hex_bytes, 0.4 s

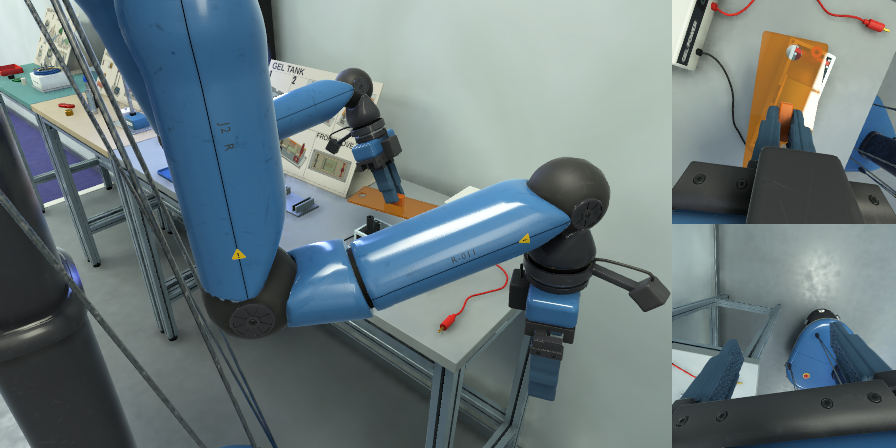R 244 458 431, 11 99 2, -42 6 -91, 94. L 104 479 888, 35 91 -23, -55 0 -84, 13. Base. Camera 619, -1 52 85, 100 3 0

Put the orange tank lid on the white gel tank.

8008008008008008000008518ED9B170F7FFA1DE81800800800
